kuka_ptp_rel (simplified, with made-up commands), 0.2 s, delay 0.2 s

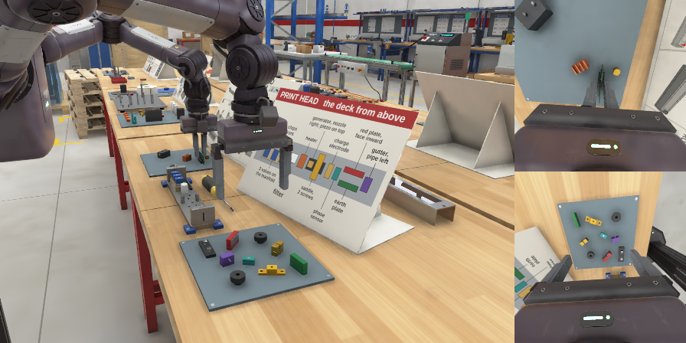R joints 140 55 -142 100 -77 24 35, 474 -364 1057, 0 0 -100, -100 0 0, 110. L joints 110 39 -127 90 -66 15 49, 531 250 937, 0 0 -100, 100 0 0, 12. Torso joints 754. Base. Camera 230 -995 1329, 35 87 -34, 93 -37 0

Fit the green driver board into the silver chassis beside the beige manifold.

R: PTP_REL {A1 0.04, A2 0.04, A3 0.00, A4 0.05, A5 -0.02, A6 -0.02, A7 0.01}
L: PTP_REL {A1 0.02, A2 0.04, A3 0.01, A4 0.06, A5 -0.01, A6 -0.03, A7 0.02}
L: GRIP(0.4)
